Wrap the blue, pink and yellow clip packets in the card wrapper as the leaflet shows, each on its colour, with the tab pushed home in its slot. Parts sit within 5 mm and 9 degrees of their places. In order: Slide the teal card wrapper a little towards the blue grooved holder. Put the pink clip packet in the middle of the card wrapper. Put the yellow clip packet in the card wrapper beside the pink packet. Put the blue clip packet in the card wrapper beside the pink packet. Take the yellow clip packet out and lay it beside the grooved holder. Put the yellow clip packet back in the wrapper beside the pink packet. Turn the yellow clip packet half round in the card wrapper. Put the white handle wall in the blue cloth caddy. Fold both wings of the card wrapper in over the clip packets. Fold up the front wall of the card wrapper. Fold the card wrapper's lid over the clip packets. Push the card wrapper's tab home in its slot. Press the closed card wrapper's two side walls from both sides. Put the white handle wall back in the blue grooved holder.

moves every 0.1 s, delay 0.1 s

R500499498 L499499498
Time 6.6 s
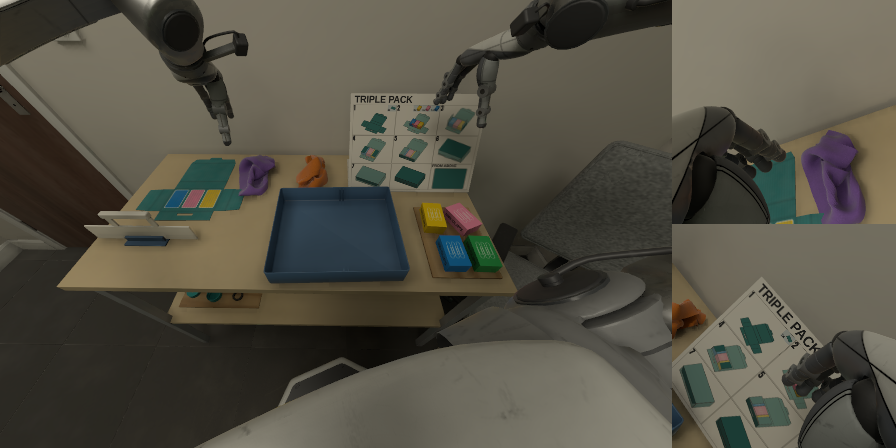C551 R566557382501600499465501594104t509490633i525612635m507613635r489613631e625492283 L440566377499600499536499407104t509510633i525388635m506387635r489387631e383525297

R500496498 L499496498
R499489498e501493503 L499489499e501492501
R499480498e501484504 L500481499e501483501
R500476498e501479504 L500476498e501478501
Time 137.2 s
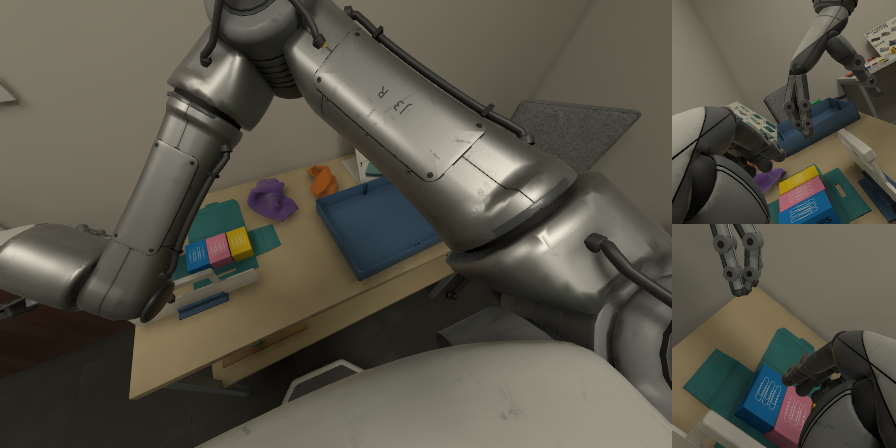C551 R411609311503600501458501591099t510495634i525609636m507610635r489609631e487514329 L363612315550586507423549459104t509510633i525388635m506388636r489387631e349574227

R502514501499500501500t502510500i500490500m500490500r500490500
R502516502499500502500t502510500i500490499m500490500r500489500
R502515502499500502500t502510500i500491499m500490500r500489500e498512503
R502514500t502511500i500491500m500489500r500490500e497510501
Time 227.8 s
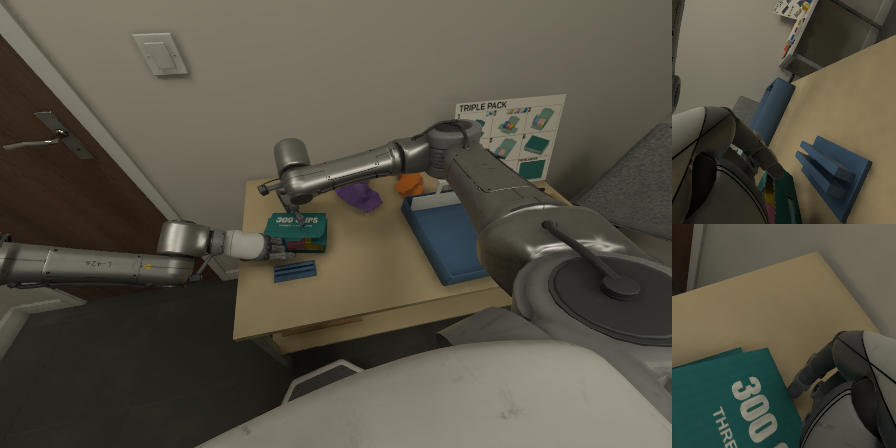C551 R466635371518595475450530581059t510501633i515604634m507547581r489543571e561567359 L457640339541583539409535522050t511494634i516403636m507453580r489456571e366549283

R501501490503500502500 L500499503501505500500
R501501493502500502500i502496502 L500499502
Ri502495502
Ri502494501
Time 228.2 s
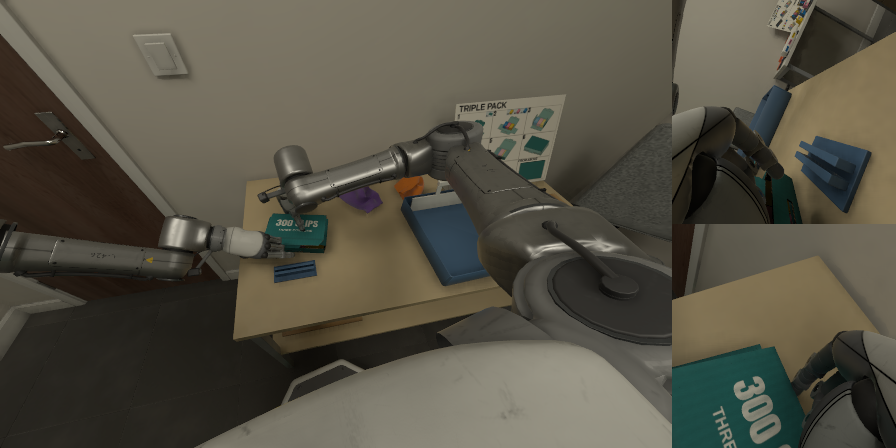C551 R467636369516596478450527582060t510500633i516605635m507547581r489543571e562569359 L457640340543582537410535527050t511494634i516403636m507453580r489456571e368547285

hold
Rt500500501i502494501
hold
Ri501495501
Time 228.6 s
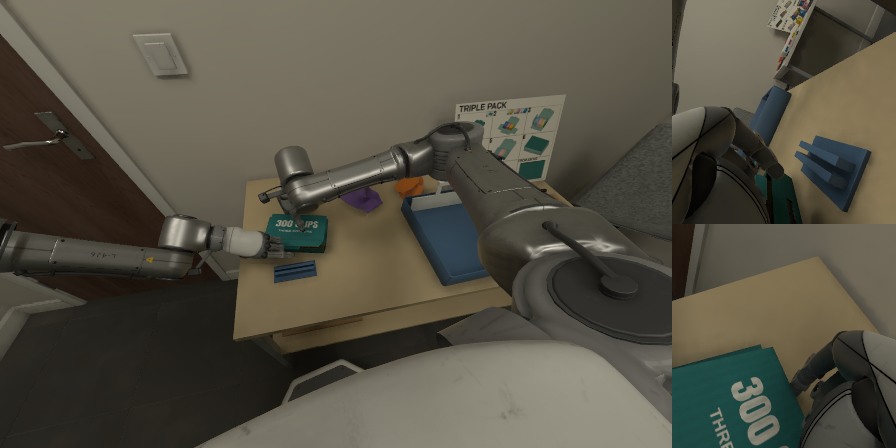C551 R467636369515596478450527582059t510500634i517603635m507547581r489543571e562569359 L457641340543582537410535527050t511494634i516403636m507453580r489456571e368547285

Rt500501500
R501502497503499502500i501494501
R501504496506499504500
R501506495506500505500
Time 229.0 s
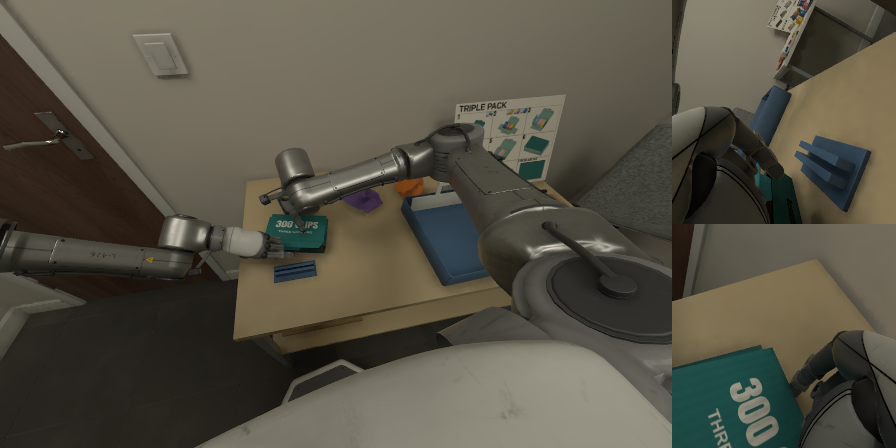C551 R466637368512598484448520583058t510500634i517601636m507547581r489543571e564570358 L457641340543582537410535527050t511494634i516403636m507453580r489456571e368547285

R501507496506500504500
R501507496506500504500i500496500
R501507495505499503500i500497500
R502509495503499503500t500503500 Lt500501500
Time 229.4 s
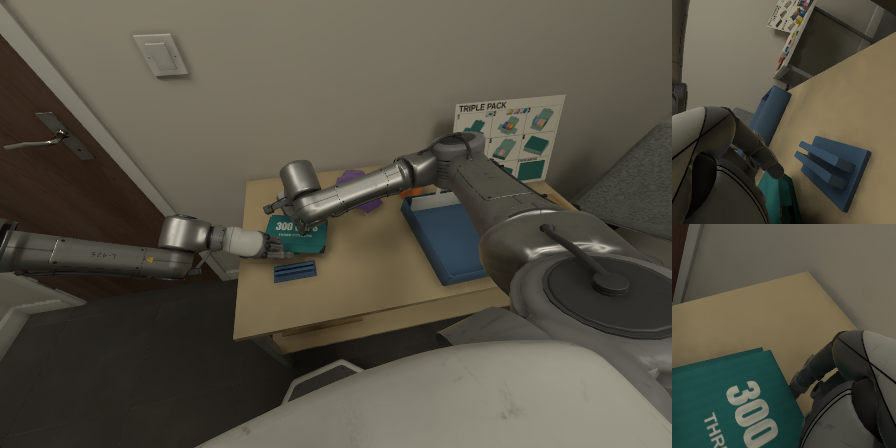C551 R466637368508599490448513584059t510498634i516600636m507547581r489543571e566574358 L457641340543582537410535527050t511494634i516403636m507453580r489456571e368547286

R502509495502500502500t501504500i501499500
hold
Rt501504500
Rt501504501
R501509497i501498501 L499499503500503499500
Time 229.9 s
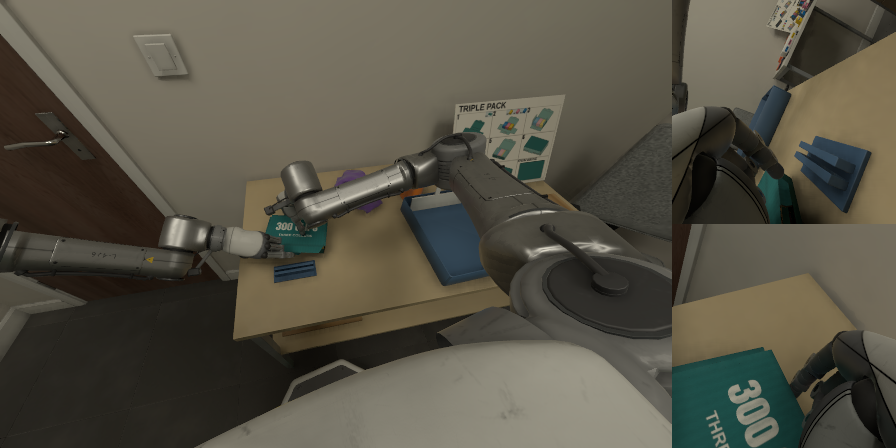C551 R466637368508599489447513584059t510499633i516602635m507547581r489543571e566574358 L457641340543582537410534527050t511495634i516403636m507453580r489456571e368547286

L497498505499505499500e513491514
Re502508497 L497498506498506499500e515489517
Rt501505501 L497498507499506499500
L498498506500505500500
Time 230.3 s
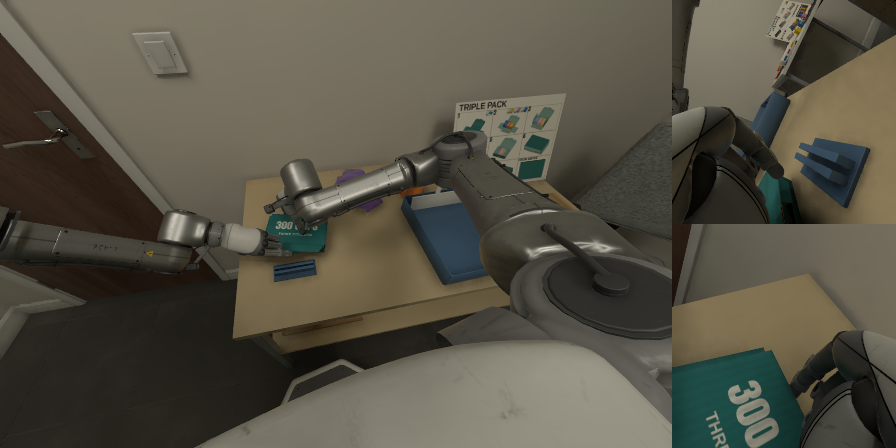C551 R466637368508599489447513584059t510499633i516602636m507547581r489543571e566573358 L456640341546583533412537531048t512492634i516403636m507453580r489456571e372544291

Ri501497500 Lt499504500
Rt501506501 Lt499506500
Rt501507501 Lt499507500
L501499503501500500500t499508500
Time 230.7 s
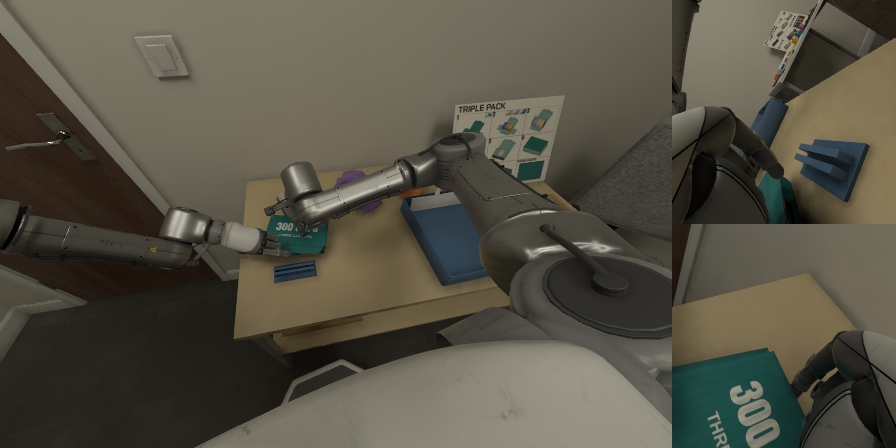C551 R466638368508599489448513584060t510498633i515602635m507547581r489543571e566574358 L455641342547583531413537533047t512491634i516403636m507453580r489456571e373543292

Ri502497501 L501499504500497500500t499509499
Rt501508502 L502499505500494500500
L503500506501491502500t499510499
L503501506504489503500
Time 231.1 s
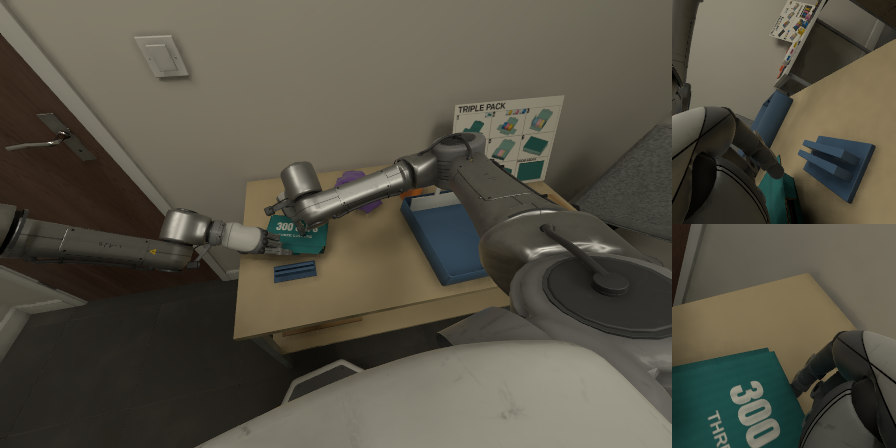C551 R466638368508599489448513584060t510499634i515603635m507547581r489543571e566574358 L456641343542584535409535523047t512491634i516403636m507453580r489456571e371545289

Rt501508501 L503503504509492505500t498511499
Ri503496501 L502506501514496506500t498511499
L501508500516496506500t498512499
L501510500515494506500
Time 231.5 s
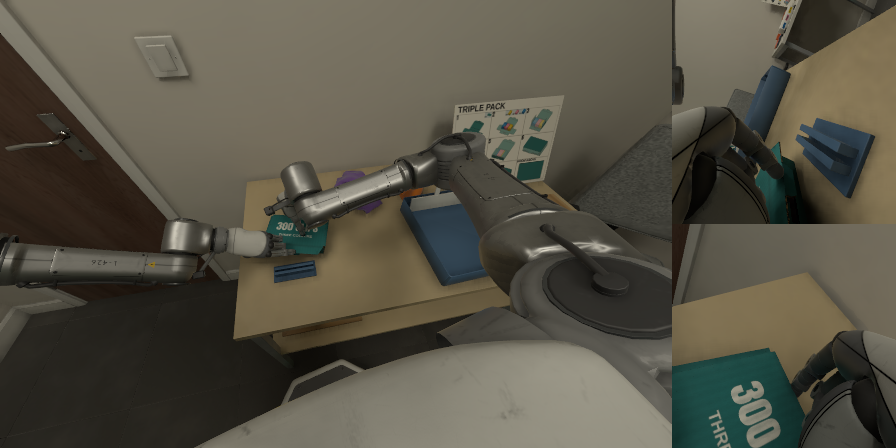C551 R466638368508599489448513584060t510499634i515603635m507547581r489543571e565574358 L457642343533580550406526521049t511493634i516403635m507453580r489456571e363557279

Rt501508501i503495501 L501509501513491507500t498512498
Rt501509501 L501507501512488507500
L500505500510489506500t500498500i500502500
Rt502510501 L499504500507491504500t501492501
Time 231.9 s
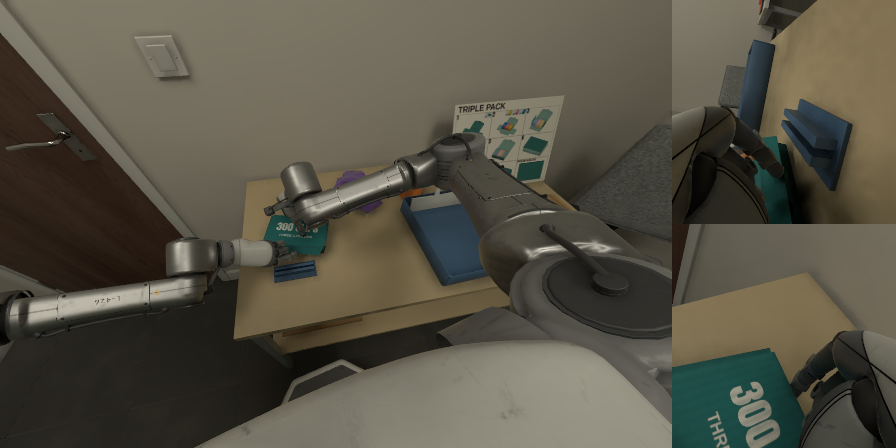C551 R466638368508599489448513584060t510498634i516602635m507547581r489543571e566574358 L456644344519572566402516511060t510503633i516401635m507453580r489456571e360580264

Ri503495501 L499503501504494503500t501492501i500504500
Rt502511500 Li500505501
Li500507501
Rt502512501i503494501 Lt500499500
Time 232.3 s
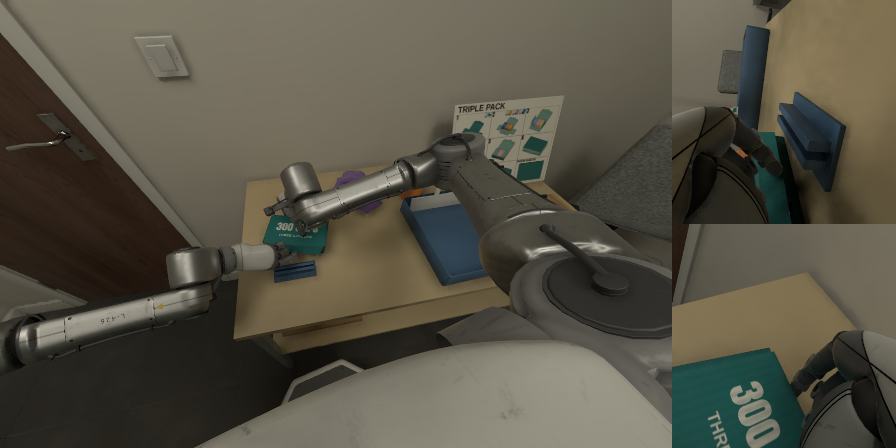C551 R466638368508599489448513584060t510499633i516603635m507547581r489543571e565574358 L456644343515570569401514508053t511495634i516400635m507453580r489456571e360586260

L499502503500498501500i501508500
Rt502512501 L499503502501495502500
Ri503493501 L500503501502491503500i500509500
L500503501503488503500i500509501
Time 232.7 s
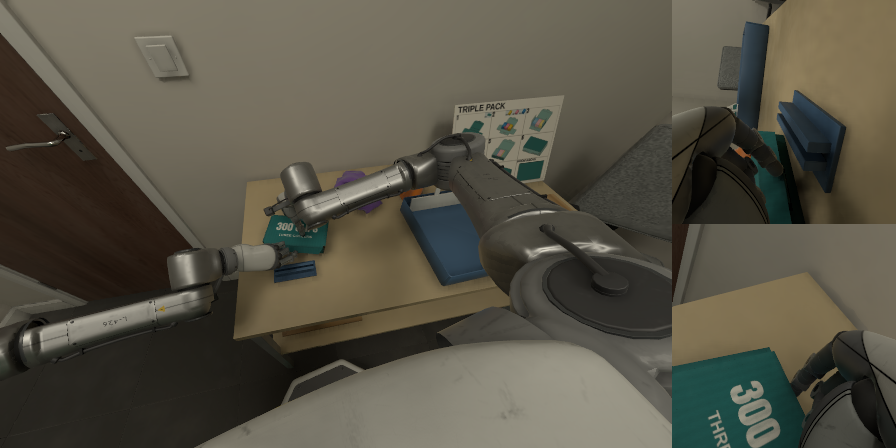C551 R466638368508599489448513585060t510499633i516603635m507547581r489543571e565574358 L456645343511569571401513503051t511495634i517402635m507453580r489456571e361591257

Rt502513501 L500503501504488503500
Ri503492501 L499503502i500508501
L499501504501496502500i499506501
hold
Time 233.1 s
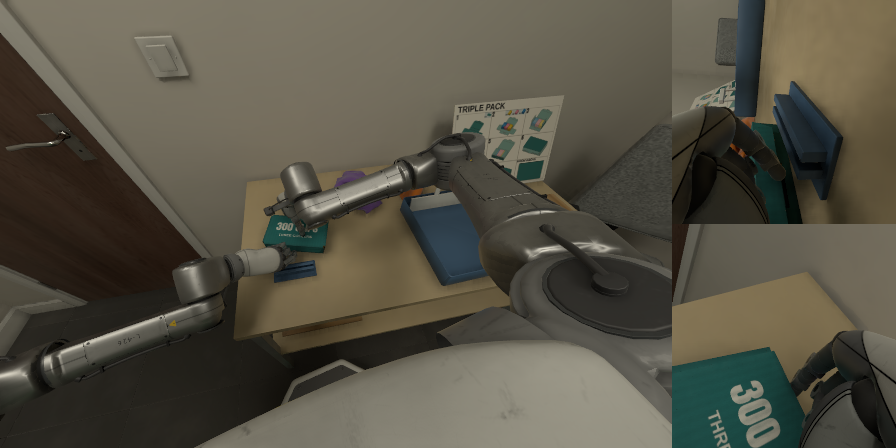C551 R466638368508599489448513585060t510499633i516603635m507547581r489543571e565574358 L456645343503567574401510494049t511495634i518406636m507453580r489456571e364600253

Rt502514501 L498501505i498504500
Ri502491501 L498501506i498503500
Rt502514502
L498501506500497500500i498502500
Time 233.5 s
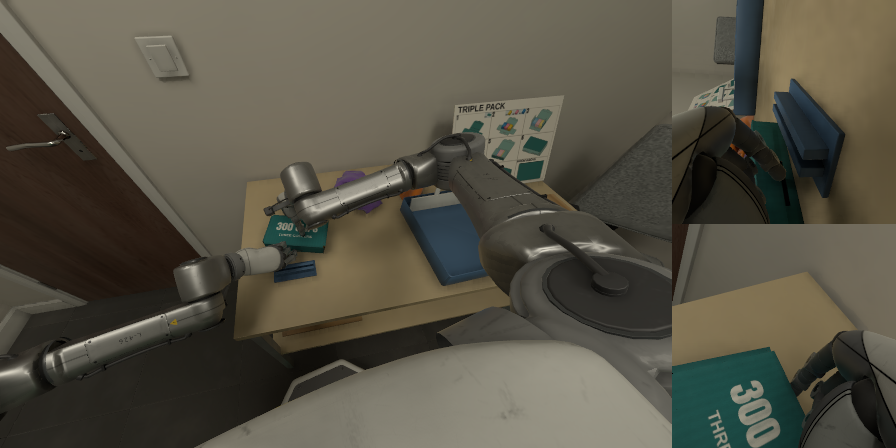C551 R466638368508599489448513585060t510499633i516603635m507547581r489543571e565574358 L456645344502567574401510494049t511495634i518406636m507453580r489456571e364600253

Rt502515502i503491502 L499501506500496500500i497502500
Ri503491502 L499501507500495501500i497501500
Ri503490502 L499501507500495501500i496501500
Rt502515501 Li496500499
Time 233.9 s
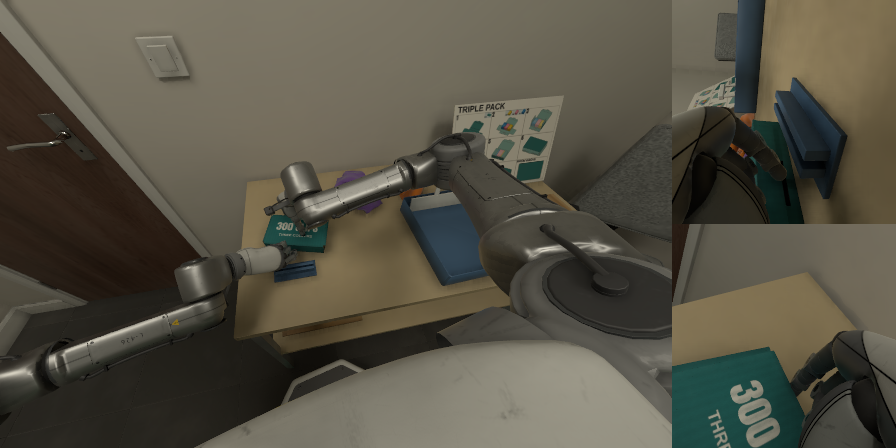C551 R466638369508599489448513584059t510500634i517604635m507547581r489543571e565574359 L456645344501567574401510492049t511495634i518406636m507453580r489456571e365601253

Li495499499
Ri502489502
Ri502488502 Li495499500
Li495498500
Li494498500
Ri502487501
L498500506501498501500i494497499
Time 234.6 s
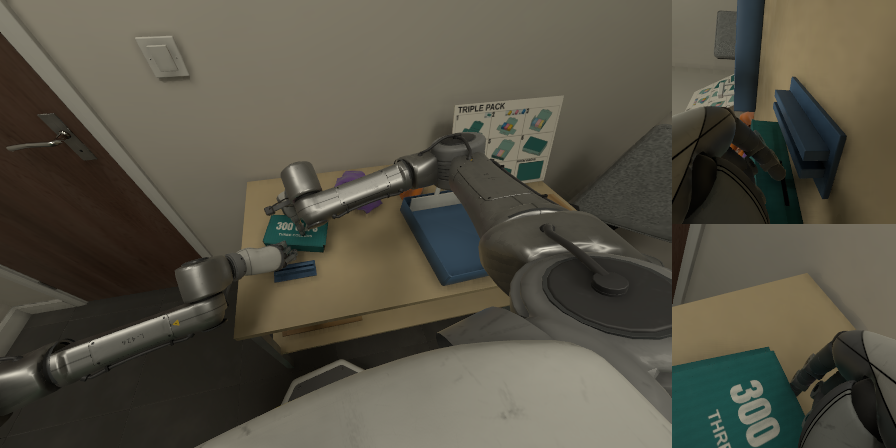C551 R466638369508599489448513584059t510500634i516603635m507547581r489543571e566574359 L456645344501567574401510492049t511495634i517406636m507453580r489456571e365601253

R501510497 L498500506501500501500
Ri502487501 L499500504500500500500
Ri502487501 L499499502i494497499
Ri502487501 L499499500
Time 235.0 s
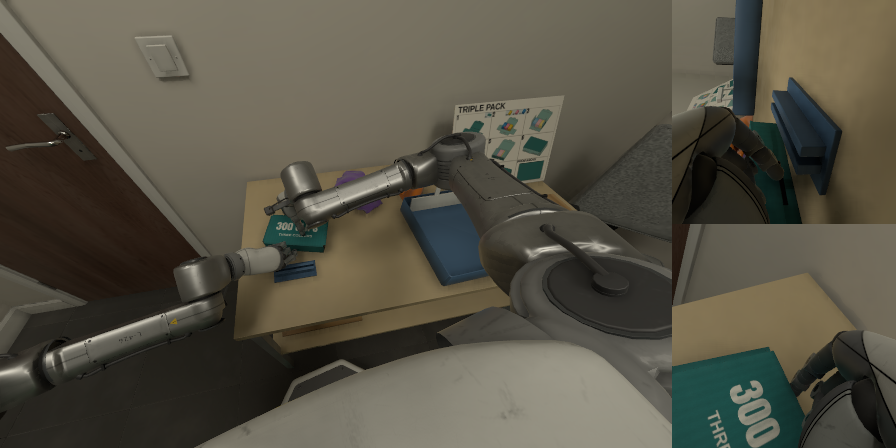C551 R466638368508599489448513584060t510499634i516602635m507547581r489543571e566574358 L456646344503567574401510494050t511495634i515404635m507453580r489456571e364600253

Rt503516500 L500498499i496497500
L500498498
Rt503517501 L500498497i498498500
Ri502486502 L499499497
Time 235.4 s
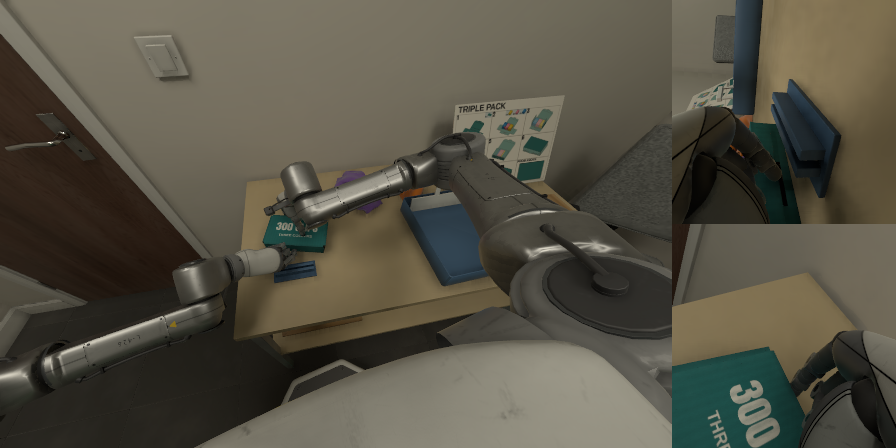C551 R466638368508599489448513584060t510499633i516603635m507547581r489543571e565574358 L456645343502567574401510493051t511495634i513402636m507453580r489456571e364601251

L499500496i500499499
Li502501500
Li503502500
Rt503517501
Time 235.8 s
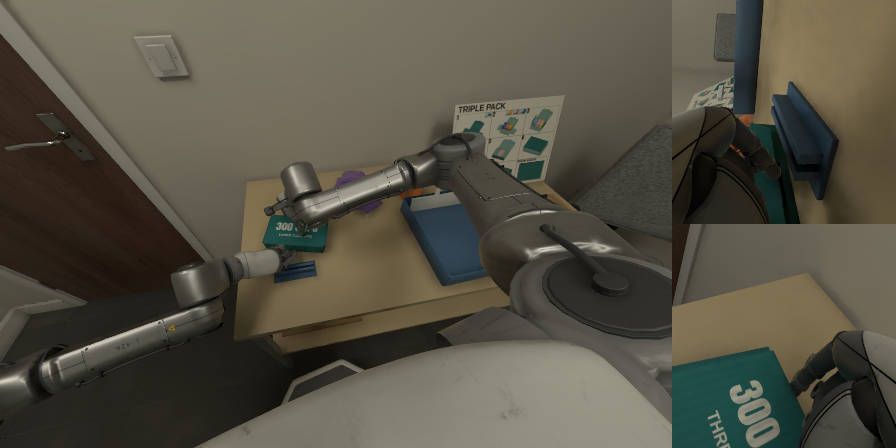C551 R466638368508599489448513584060t510499633i516603635m507547581r489543571e566574358 L455645342501567574401510492051t511495634i514403635m507453580r489456571e364601250

Rt503518501 Li502501500
Ri502485501
hold
hold
Rt503518502
Rt503519502
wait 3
R502504499 L499498499498502499500
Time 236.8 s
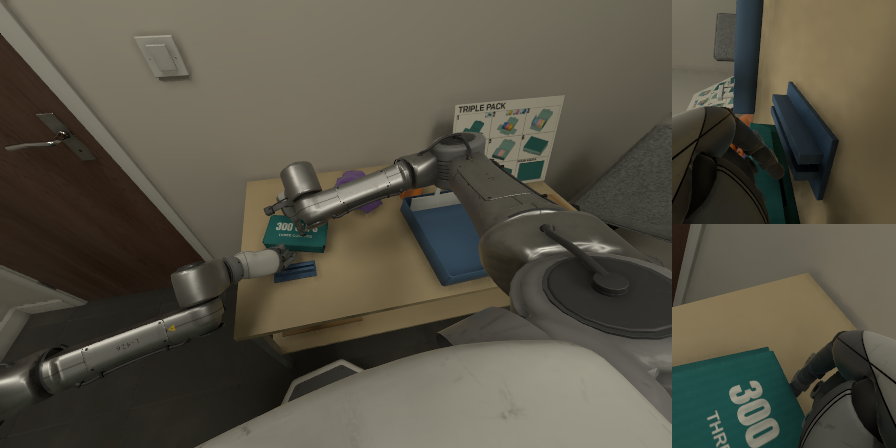C551 R466638368508599489448514584059t510499634i516602635m507547581r489543571e565574358 L455645342501567574401510492050t511495634i516404635m507453580r489456571e364601250

R502498500 L497495498496503497500
R501489501i501485502 L494491498493505495500
R502481500503499502500t502513500 L493489497491507494500
R507476499504497504500t499495499i499499500 L492488498491508494500
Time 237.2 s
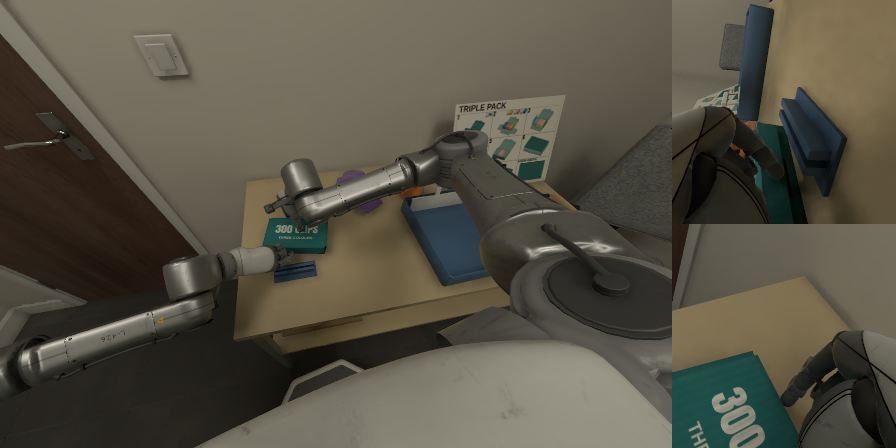C551 R467632368506599491447511584034t513517635i518588637m507547581r489543571e567572358 L454642340512574566401517499050t511495634i516404635m507453580r489456571e359589254

R513476498505495507500t498486499i499511499 L492488499492510494500
R519484497507492510500t498485499i499513499 L491489501492511494500
R523493497508490512500 L489489503492512495500
R524497496508489513500i499504499e549507481 L488489504493512495500
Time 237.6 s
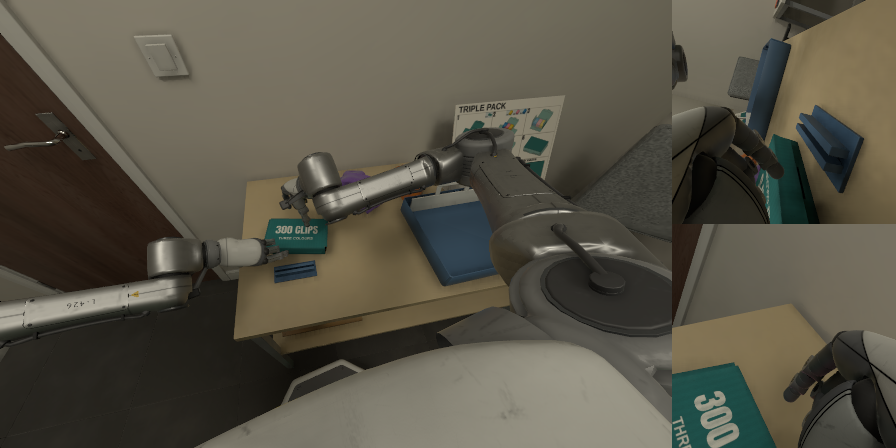C551 R474626368492600502437494577056t511501634i517601636m507547581r489543571e582571354 L450638340529578555404526513050t511495634i516404635m507453580r489456571e357562266

R525498496508489513500e550507478 L488489505493512495500e522428545
R525498495508489513500t500499500e549509474 L489492505493512495500e528443543
R525498495508489514500e548510470 L490493509493512496500
R523499495509489514500 L493494519493510497500e529482536
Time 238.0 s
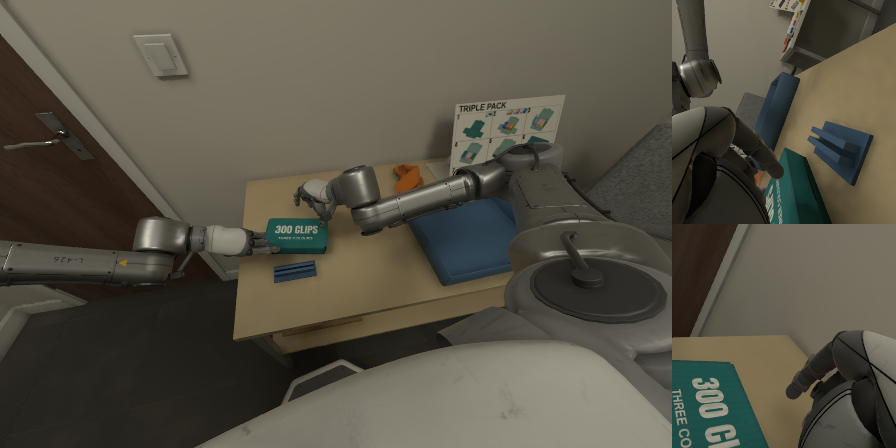C551 R481624366475596510429475566058t510500634i516602635m507547581r489543571e602574344 L447635342541580544409534524050t511495634i516404635m507453580r489456571e365539281

R522502496508489513500 L495497529492509497500e527502533
R518510497506491510500 L498502535491507498500e527514531
R513517498504494507500 L502505535492505498500e525525528
R506523498502497504500 L506507525495503499500e516526518
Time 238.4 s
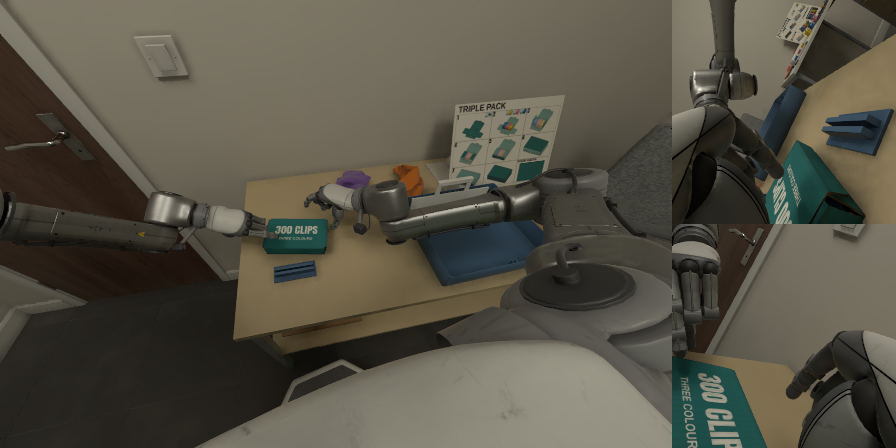C551 R488627365460590515426459553058t510500634i516602635m507547581r489543571e614580332 L446635355548582529413541529050t511495634i516404635m507453580r489456571e375543293

R502523498 L507508512e508522509
R500516498 L505507502500500500500e503516504
R499504499
hold
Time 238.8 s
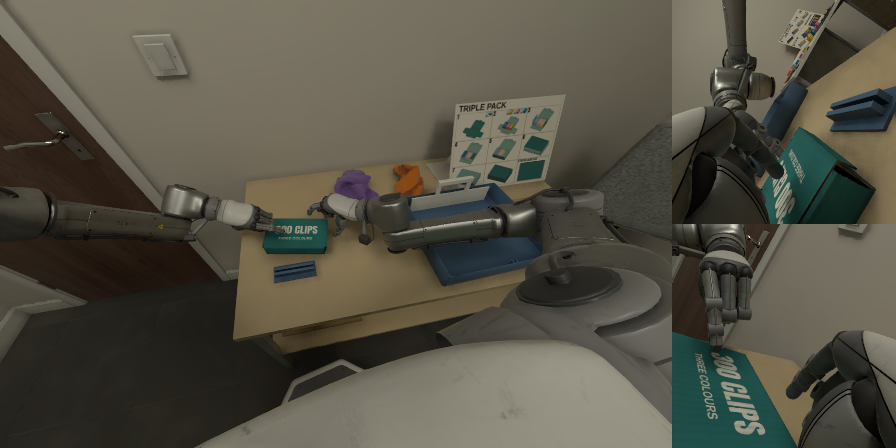C551 R488634365459590515426457553058t510500634i516602635m507547581r489543571e615587328 L449638358549583527414541530050t511495634i516404635m507453580r489456571e378548295

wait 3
R499499499
hold
R499499499
hold
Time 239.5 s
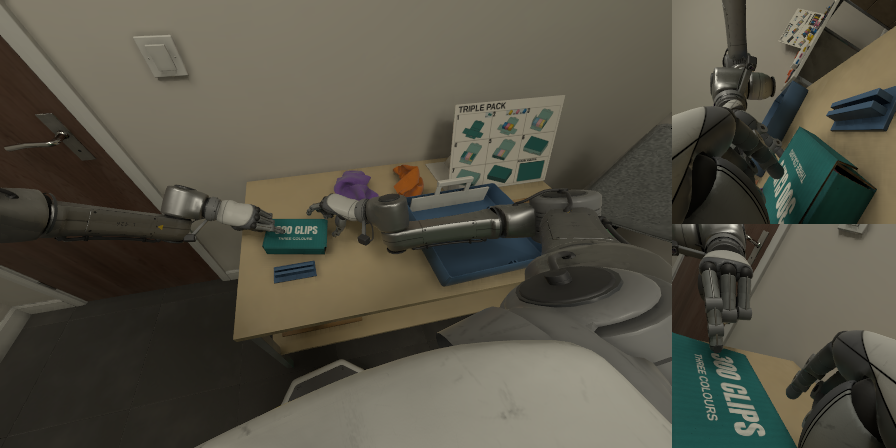C551 R488634365459590515426457553058t510500634i516602635m507547581r489543571e615587329 L448638359549583527414541530050t511495634i516404635m507453580r489456571e377548295

hold
R496499498500497500500 L504499494500497500500
R492500498500494500500 L509499489500495500500
R491500498500495500500 L510499489500495500500
R492500498 L509499494
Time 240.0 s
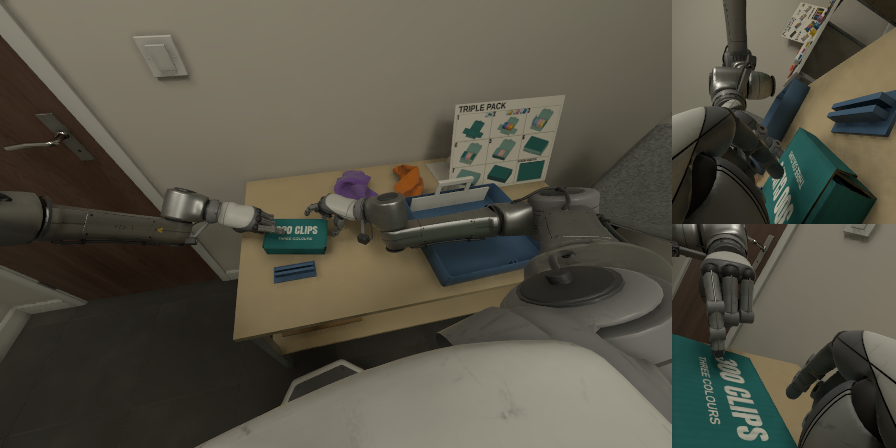C551 R486634364458590512424457548058t510500634i516602635m507547581r489543571e613586331 L451638356547583530412541525050t511495634i516404635m507453580r489456571e375548293

R492499499 L509499497
R493499499 L508499498
R495499499
hold
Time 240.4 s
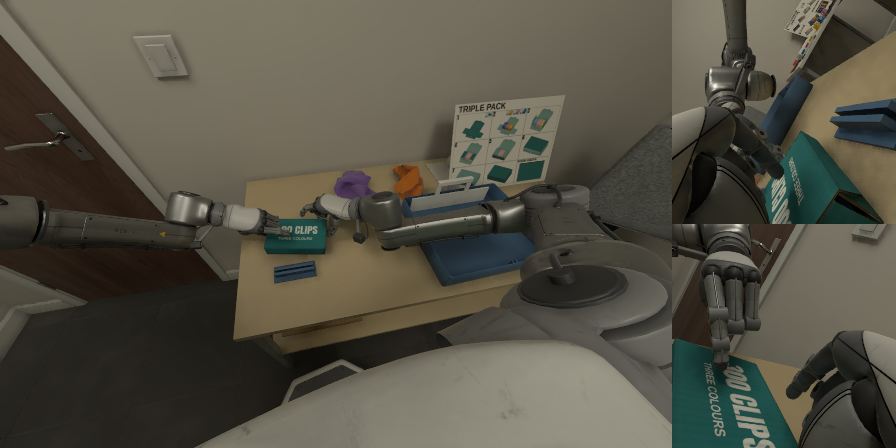C551 R483634364458590512423457548059t510500634i516602635m507547581r489543571e611587332 L454638355547583530412541524052t511497633i516404635m507453580r489456571e375549293

L501499499t501497501
hold
hold
Rt500502500 Lt501497500
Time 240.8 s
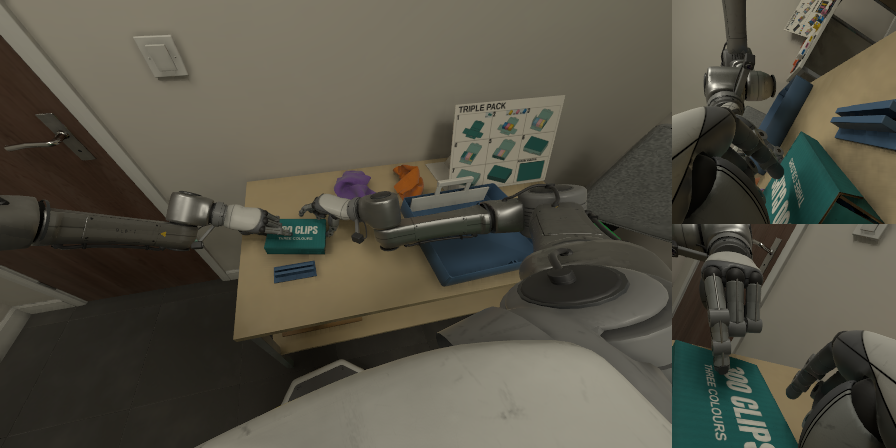C551 R483634364458590512423458548059t510499634i516602635m507547581r489543571e611587332 L454638355547583530412541524051t511495634i516404635m507453580r489456571e375549293

hold
hold
hold
hold
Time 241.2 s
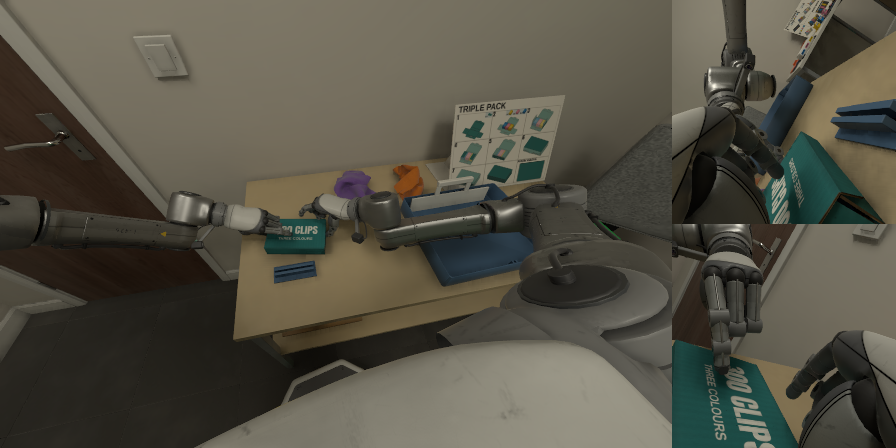C551 R483634364458590512423457548059t510500634i516602635m507547581r489543571e611587332 L454638355547583530412541524050t511495634i516404635m507453580r489456571e375549293

R498499499 L501499499
R497499499 L502499499
hold
Rt500503500
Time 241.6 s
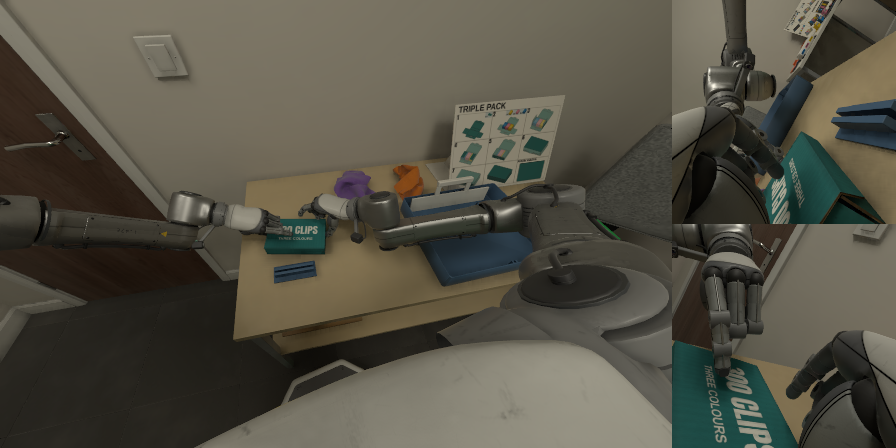C551 R482634364458590512423458548059t510499634i516602635m507547581r489543571e610587333 L455638355547583530412541524051t511495634i516404635m507453580r489456571e375549293

R499499502500499500500 L501500500501499499500t501497501
R499499505500497500500 L501500502501498499500
R499499509501496500500 L501499505500497500500
R499500512501496500500t501504501 L501499507500495500500t501496500
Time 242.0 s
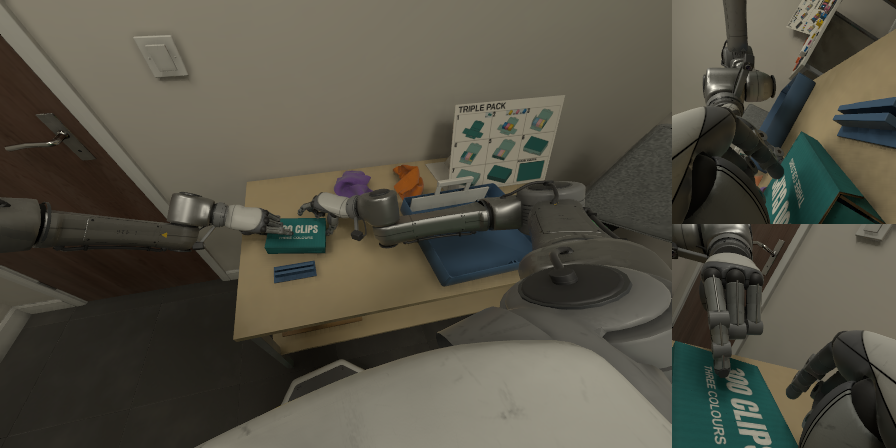C551 R482634367458590511422458545060t510499633i516602635m507547581r489543571e610585334 L455638357546583532412541522051t511495634i516404635m507453580r489456571e375550293

R499499515500495500500 L502499509500494500500
R499499518500494500500t501505501 L502499510500494500500
R498499518500493501500 L502499511500494500500
R498499517500493501500 L502499511501493500500
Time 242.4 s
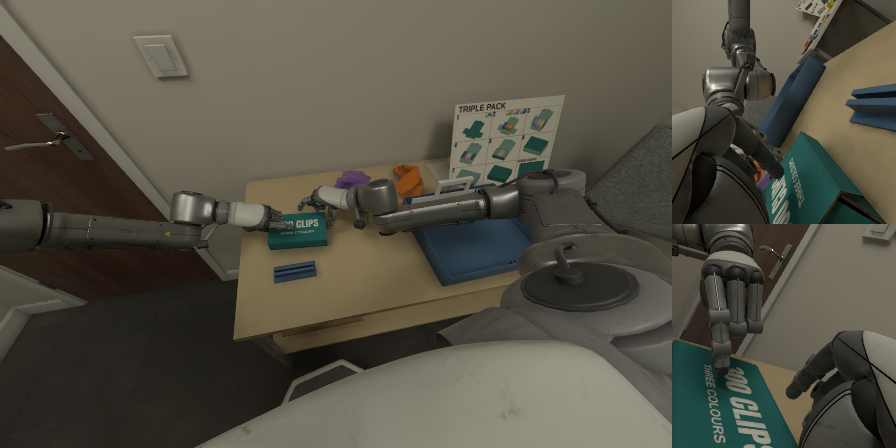C551 R481634374456590507418457537060t510499634i516602635m507547581r489543571e607580338 L455638362543583536410541513051t511495634i516404635m507453580r489456571e374551292

R498499515500494500500t501506501 L502499510501494500500
R498499514500495500500 L502499509501494499500
R499499511500496500500 L502499507
R499499507500497500500 L502499504500497500500
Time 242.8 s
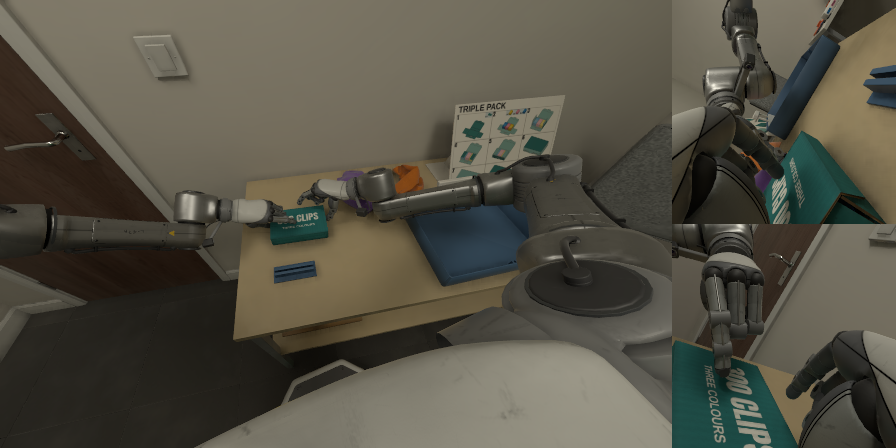C551 R481634379456590504415458532059t510500634i516602635m507547581r489543571e604575342 L456638365541583539409541507051t511495634i516404635m507453580r489456571e374554292

hold
hold
hold
R505498500t501506500 L493498497t501495500
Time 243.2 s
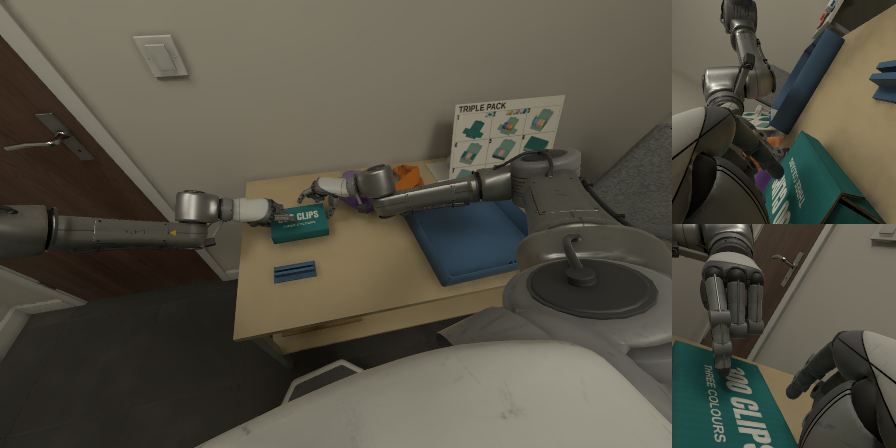C551 R481634380456590503415458531059t510500634i516602635m507547581r489543571e604574343 L456638366540583539409541505051t511495634i516404635m507453580r489456571e374554292

R511496501 L486496496
R514492502t500503500 L482491495t500498500
R514486501t499497500 L480485495t500503500
R513475501t499495500 L475475493e491475490
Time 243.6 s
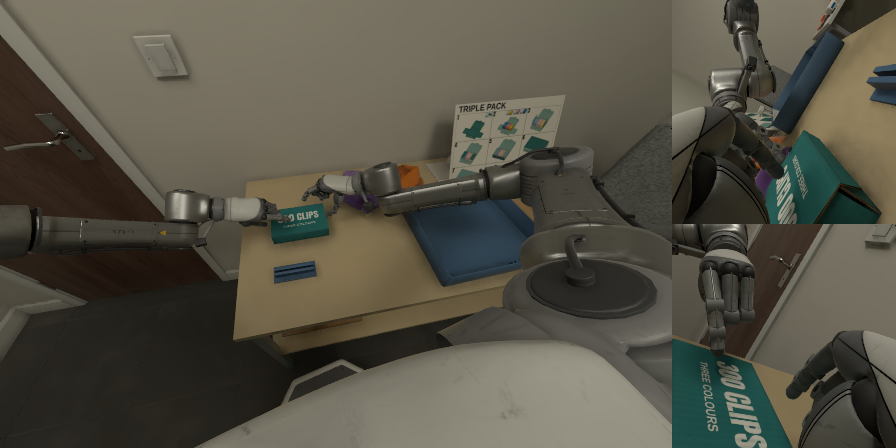C551 R486631381456590503415457531054t511504634i516602635m507547581r489543571e608570341 L449635364540583539409541505047t512492634i516404635m507453580r489456571e371550288

R513465502 L469467492e489469486
R514461503 L463467488e487470482
R514462504 L459472483t500501500e486474478
R513468507498505497500 L456480478e485479475
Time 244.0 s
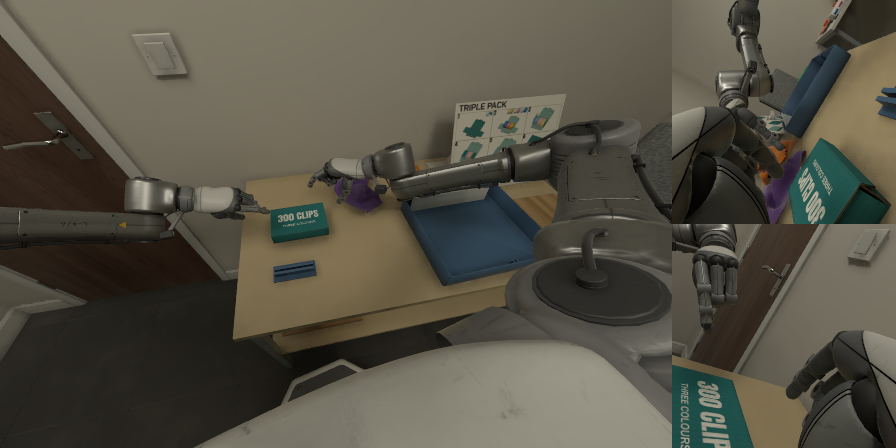C551 R492616383456590504415457531058t510501634i516602635m507547581r489543571e612555340 L434621360540583540409541505050t511494634i516404635m507453580r489456571e364537280

R513479510496509494500 L454490473e484487473
R513484513495512492500 L452493472e484491472
R514487514494514491500 L451495472e484499470
R515489515494514490500 L452496472
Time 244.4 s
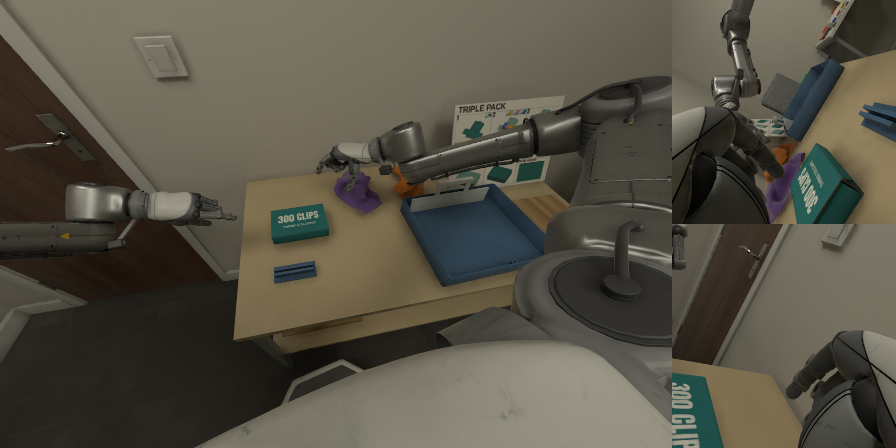C551 R499609389466594503418469547058t510501634i516602635m507547581r489543571e611538340 L415618349540583540409541505050t511494634i516404635m507453580r489456571e357533266

R515489516495514490500 L452496472e486503469
R515489516495514490500 L452495471e487504470
R515490516494514490500 L451496471e490502473
R515490517495514490500 L451496471e492504474
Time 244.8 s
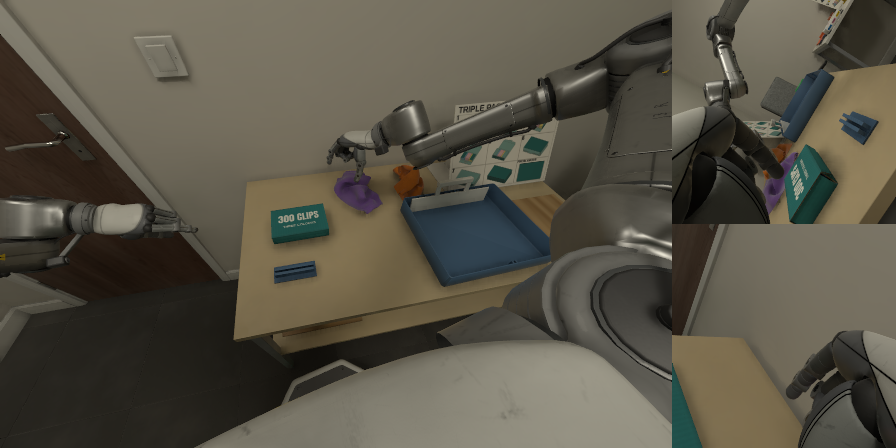C551 R506606396479598500426484566058t510501634i516602635m507547581r489543571e605520340 L395617337540583540409541505050t511494634i516404635m507453580r489456571e351534252

R515490518495514490500 L452496471e493507475
R515490517495514490500e467460501 L452496471e494505479
R515489517495514490500e466463502 L452495472e496502484
R515490517495514490500e464467502 L453495471e497501487
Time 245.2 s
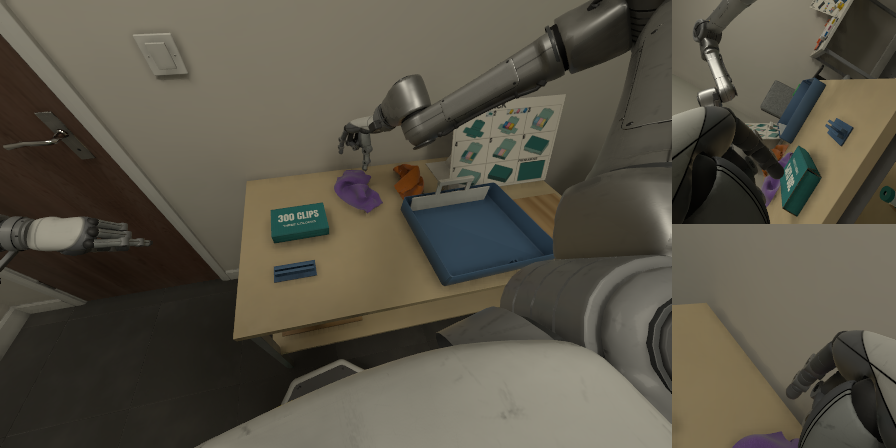C551 R514602404491599495441498580058t510501634i516602635m507547581r489543571e594503340 L374614326540583540409541505050t511494634i516404635m507453580r489456571e349534241

R515491517495514490500e465473502 L455496473e497506488
R513492514496511491500e471481502 L462496478e497510490
R509494509497508493500e478489503 L472497483
R504497504498504496500e486495503 L486498490500500500500
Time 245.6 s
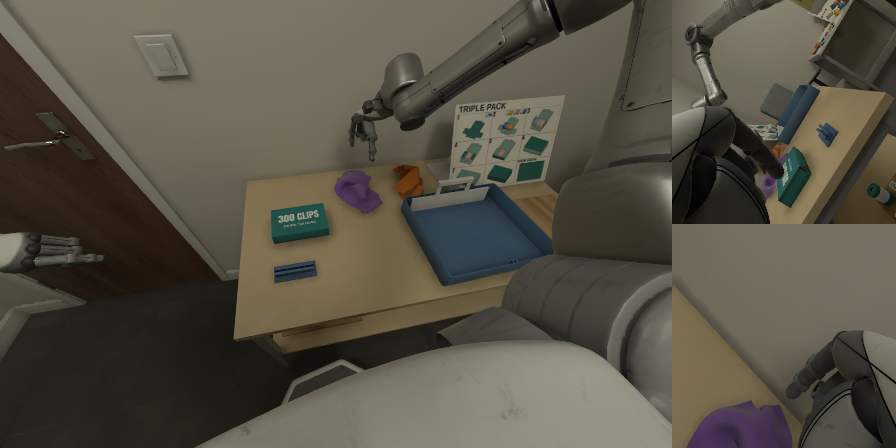C551 R520598410501599489455510589058t510501634i516602635m507547581r489543571e585495340 L358613316540582540409542505050t511494634i516404635m507453580r489456571e348536235

hold
hold
R501500499 L501499500
hold
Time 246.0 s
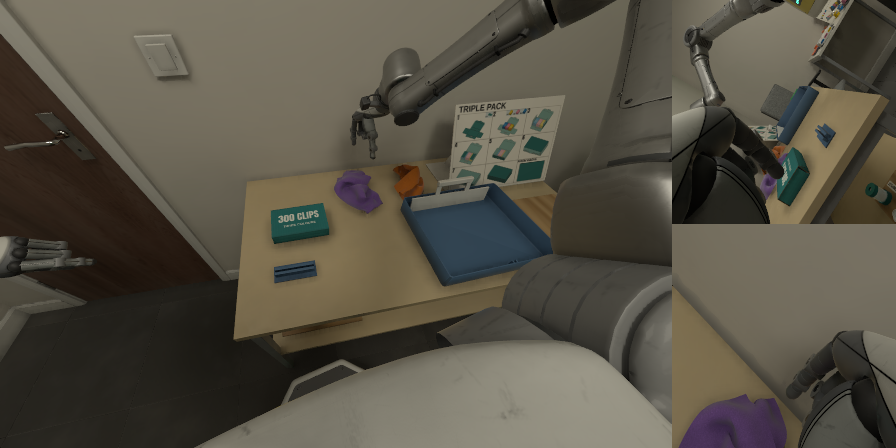C551 R520598410502599488456511589058t510501634i516602635m507547581r489543571e583494340 L357613315540582540409542506050t511494634i516404635m507453580r489456571e347536235

hold
R501500499
R502500498
hold
hold
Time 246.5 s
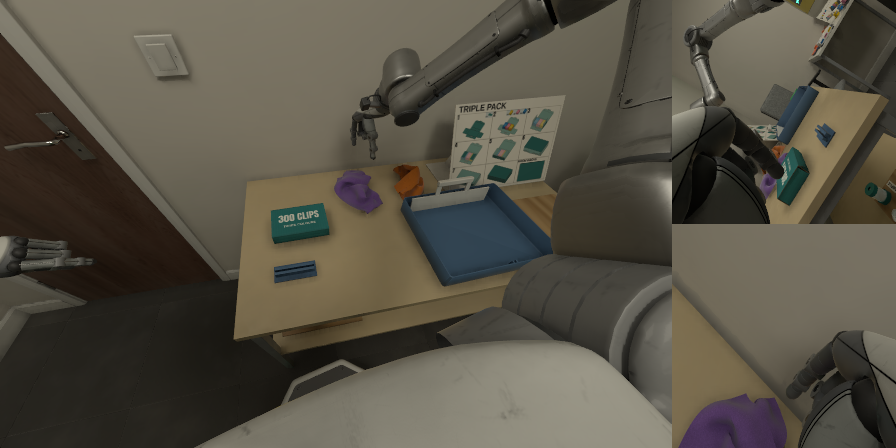C551 R520598410502599489456511589058t510501634i516602635m507547581r489543571e584494340 L357613315540582540409542506050t511494634i516404635m507453580r489456571e347536235

hold
B499496496
B497485484
B494469468
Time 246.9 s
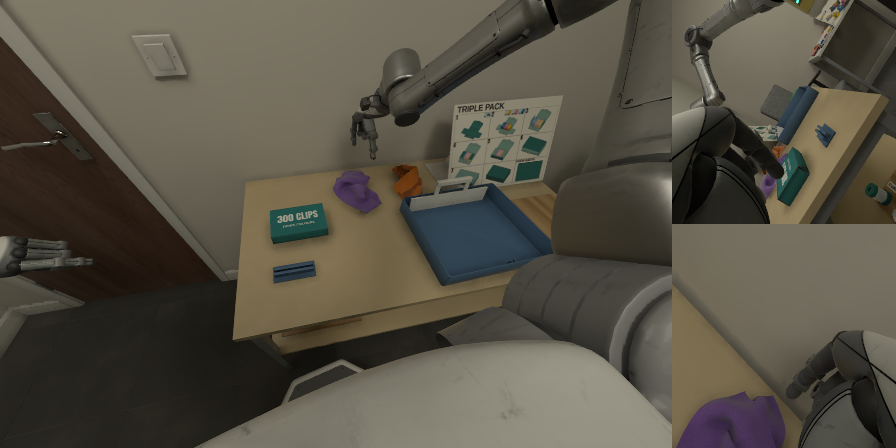C551 R521598410503599489456511589058t510501634i516602635m507547581r489543571e586494340 L358613316541582540410542506050t511494634i516404635m507453580r489456571e350536236

B492456454
B490448446
B489446444
B490451450
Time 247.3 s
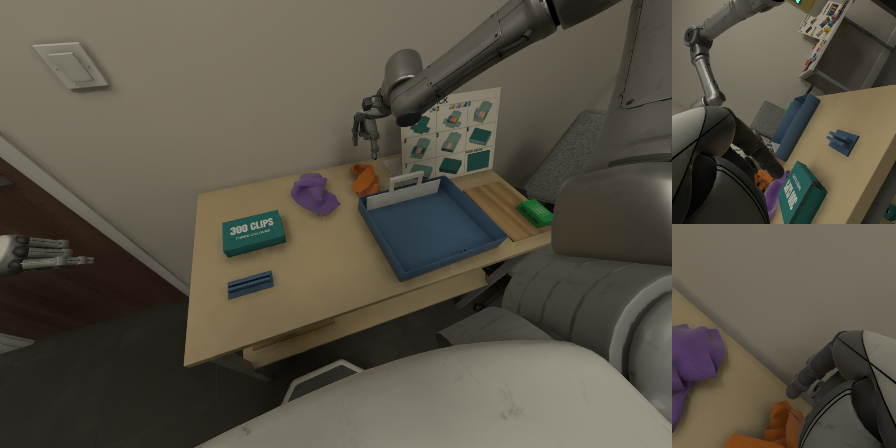C551 R521599410502599488456511589058t510501634i516602635m507547581r489543571e584494339 L357612315540583540409541506050t511494634i516404635m507453580r489456571e347536234

B492463461
B495478476
hold
hold
